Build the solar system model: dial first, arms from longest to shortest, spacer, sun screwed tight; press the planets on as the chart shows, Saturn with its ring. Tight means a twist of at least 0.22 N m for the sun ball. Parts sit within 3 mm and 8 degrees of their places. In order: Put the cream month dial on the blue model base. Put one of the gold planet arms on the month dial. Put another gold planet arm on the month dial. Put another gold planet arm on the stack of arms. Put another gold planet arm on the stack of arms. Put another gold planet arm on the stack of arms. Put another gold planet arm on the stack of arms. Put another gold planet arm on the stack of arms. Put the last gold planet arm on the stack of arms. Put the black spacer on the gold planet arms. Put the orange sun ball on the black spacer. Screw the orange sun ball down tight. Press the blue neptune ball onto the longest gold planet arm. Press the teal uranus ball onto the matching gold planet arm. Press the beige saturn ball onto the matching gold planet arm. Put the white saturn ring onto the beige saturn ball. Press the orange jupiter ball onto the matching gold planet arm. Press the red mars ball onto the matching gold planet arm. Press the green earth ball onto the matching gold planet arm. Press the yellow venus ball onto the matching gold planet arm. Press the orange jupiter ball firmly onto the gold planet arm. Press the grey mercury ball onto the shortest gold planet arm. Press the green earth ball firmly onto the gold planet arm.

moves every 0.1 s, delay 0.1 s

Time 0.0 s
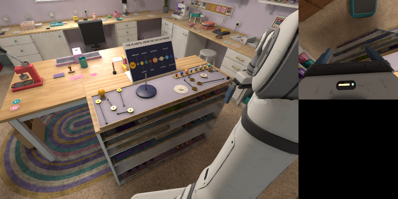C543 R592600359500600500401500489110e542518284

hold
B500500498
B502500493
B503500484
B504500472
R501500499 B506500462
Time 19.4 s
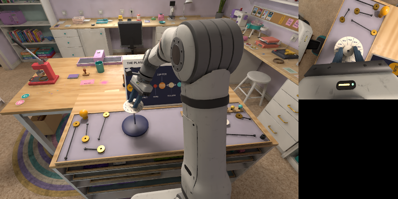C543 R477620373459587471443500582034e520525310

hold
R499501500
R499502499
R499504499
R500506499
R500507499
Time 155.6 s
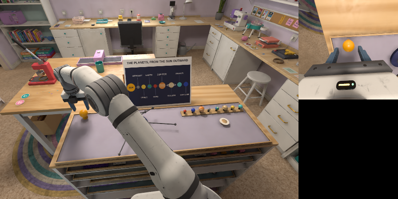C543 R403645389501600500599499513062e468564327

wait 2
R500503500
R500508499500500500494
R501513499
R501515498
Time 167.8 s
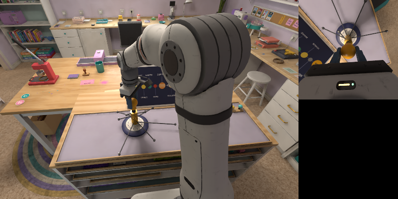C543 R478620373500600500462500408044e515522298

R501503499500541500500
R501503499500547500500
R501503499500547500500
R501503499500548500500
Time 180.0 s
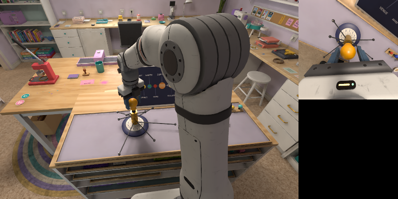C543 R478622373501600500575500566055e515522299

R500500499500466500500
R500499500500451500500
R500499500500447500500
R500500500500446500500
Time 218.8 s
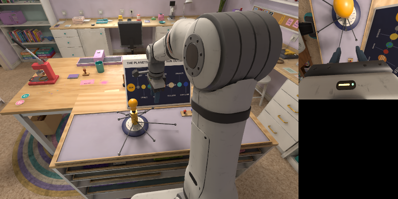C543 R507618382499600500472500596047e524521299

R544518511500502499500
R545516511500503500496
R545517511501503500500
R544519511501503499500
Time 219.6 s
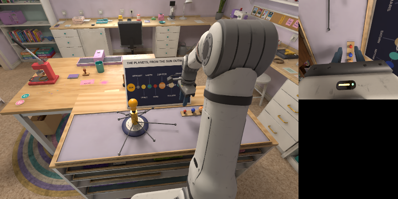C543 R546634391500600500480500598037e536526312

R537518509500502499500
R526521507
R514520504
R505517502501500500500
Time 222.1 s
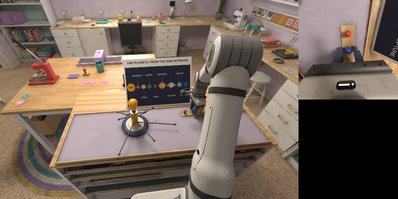C543 R564657396500600500483500599034e546537328

R500499500500500500494
hold
R500500500500500500494
R500500500500500500494
hold
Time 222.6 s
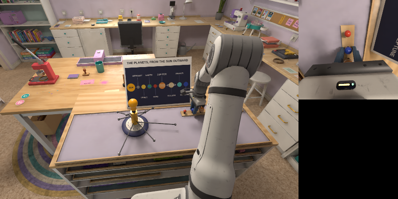C543 R564657396500600500483500599024e546537328

R500500500500500500494
hold
R500500500500500500494
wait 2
R500497499
R500495499
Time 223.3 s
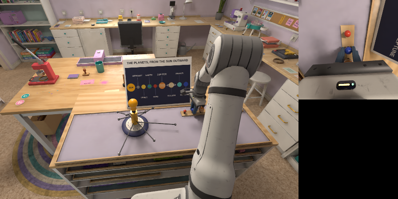C543 R564657397500600500483500599023e546537328

R500492499
R500489499
R500481499
R498475498
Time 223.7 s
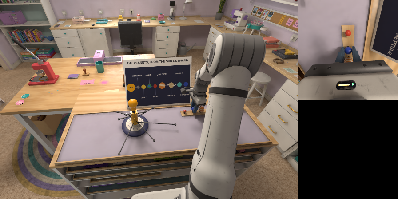C543 R564654396500600500483500599023e546536326

R489475491
R479479483
R471486475
R467492470
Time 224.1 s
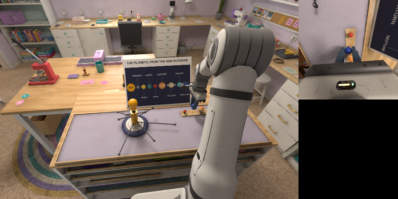C543 R559644392500600500483500599023e542530318

R465494470
R464493472
R465493473
R468494474
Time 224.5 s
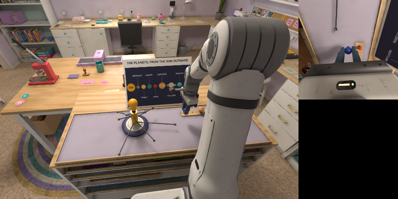C543 R544640380501600501483499599023e535524307

R474500479
R480506485
R490509493
R497508497
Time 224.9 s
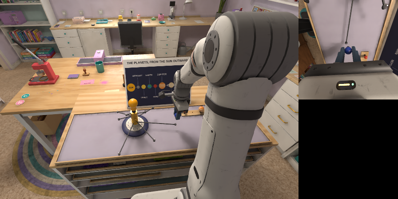C543 R532640371500600500483500599023e531521300

R501506499
R501505500
hold
hold
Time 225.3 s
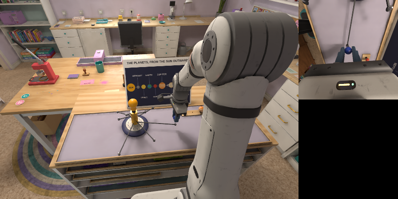C543 R532643370500600500483500599023e531521301

hold
R502500500
R503501499
R503503499
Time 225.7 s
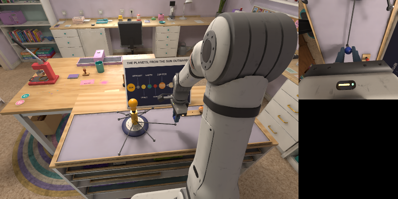C543 R532644370500600500483500599023e531521301

R503503498
R502504498
R502504499
R501504500
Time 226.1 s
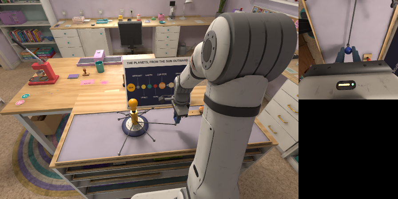C543 R533645369500600500483500599023e531522302

R501503500
R500502500
hold
hold
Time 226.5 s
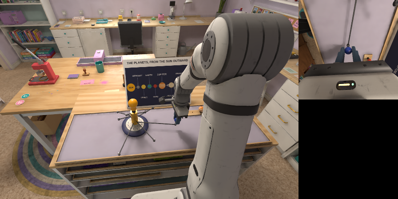C543 R533647369500600500483500599023e532522303

hold
R499500500
R499501500
R499502500
R500502499
R500502499
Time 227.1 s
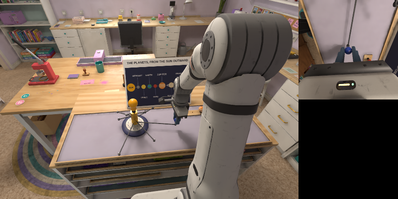C543 R533647369500600500483500599023e531522303

R500502499
R501502500
R501502500
hold
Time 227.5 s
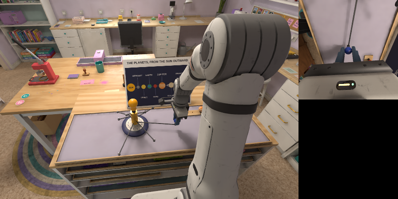C543 R533648369500600500483500599023e532522304

R500501500
hold
hold
hold
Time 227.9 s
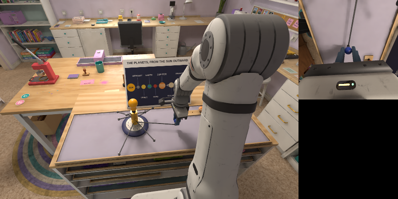C543 R533649369500600500483500599023e532523304

R501501500
hold
R501502500
hold
R500502500
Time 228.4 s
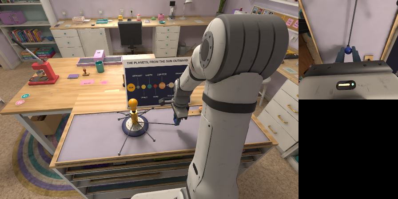C543 R533649369500600500483500599023e532523305

R500502500
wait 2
R500501500
hold
R500502500
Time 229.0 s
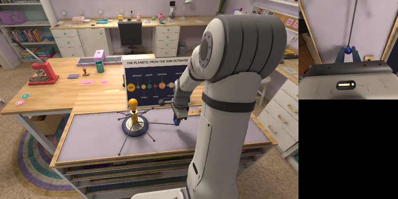C543 R533650369500600500483500599023e532523305

R500502500
hold
hold
R500501500500500500509
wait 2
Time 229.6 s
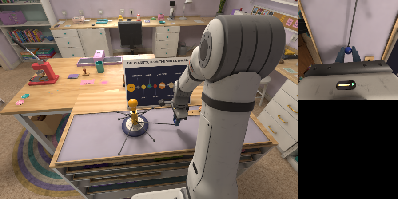C543 R533650369500600500483500599023e532523306

R500501500500500500509
hold
R500500500500500500509
R500499500
R500498500
R500497500
hold
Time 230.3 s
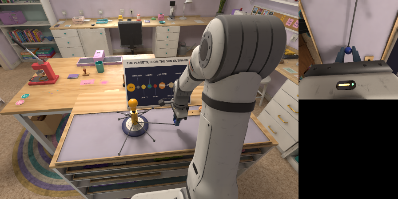C543 R533650369500600500483500599023e531523305

hold
R500499500
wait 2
R500500500500500500492
hold
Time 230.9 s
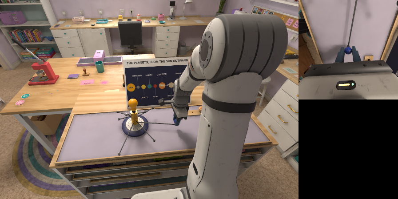C543 R533649369500600500483500599023e531523305

R501498500
R501496500
R501496500
R500496501
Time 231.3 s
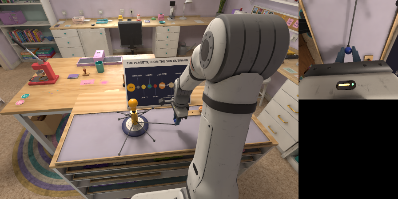C543 R533648369500600500483500599022e532523304

R499496501
R500497500
R500498500
R500499500
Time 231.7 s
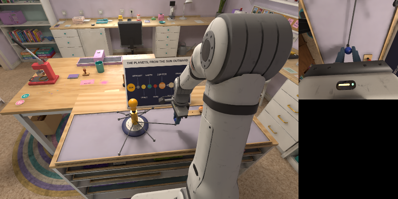C543 R533647369500600500483500599022e531522303

hold
hold
R500501499
hold
R499502499
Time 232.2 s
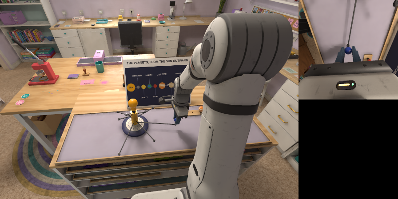C543 R533647369500600500483500599022e531522303

R499502499
R500503499
R500503500
R500503500
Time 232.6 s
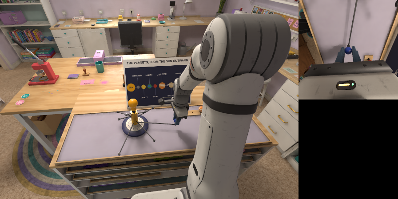C543 R533648369500600500483500599022e531522304

R500503500
R500503499
R500503499
hold
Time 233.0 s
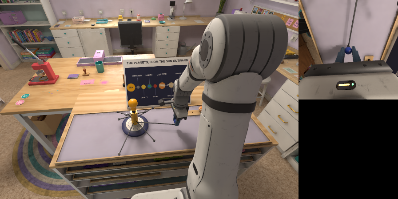C543 R533649369500600500483500599022e531523305

R499501499
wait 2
R499501500
R499502500
R499503500
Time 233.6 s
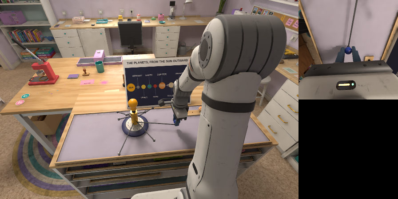C543 R533650369500600500483500599022e531523305

R500503500
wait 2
R499503500
R499504500
R499505500
